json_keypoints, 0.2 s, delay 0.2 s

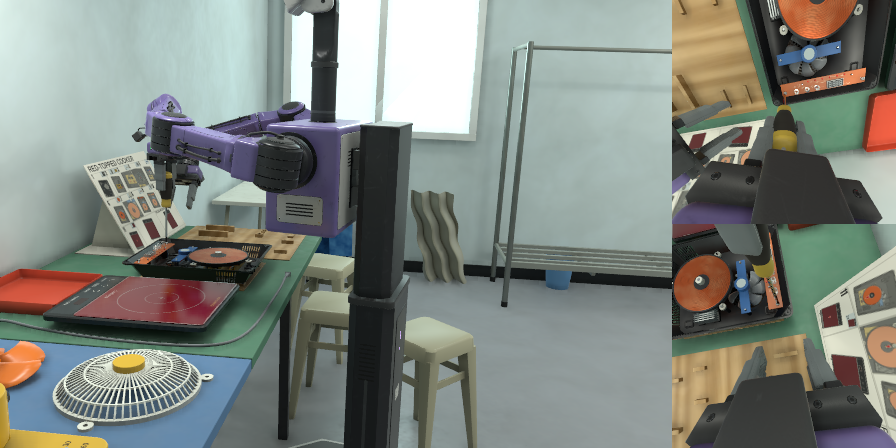R 569 -207 141, -10 57 -82, 98 18 0, 54. L 543 -93 217, 1 0 -100, 20 98 0, 29. Base. Camera -405 1426 510, 27 -94 -22, -96 -29 4
{"right": {"points": [580.4, -274.8, 239.2, 532.0, -213.1, 141.1, 605.1, -200.1, 141.3]}, "left": {"points": [540.8, -93.2, 336.6, 547.4, -69.1, 216.7, 537.7, -116.7, 216.5]}, "base": [0.0, 0.0, 0.000]}

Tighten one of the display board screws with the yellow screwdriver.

{"right": {"points": [581.0, -274.9, 238.6, 532.6, -213.1, 140.5, 605.6, -200.1, 140.7]}, "left": {"points": [539.8, -92.9, 331.3, 548.6, -88.5, 211.3, 530.5, -96.8, 211.4]}, "base": [0.1, 0.0, 0.000]}
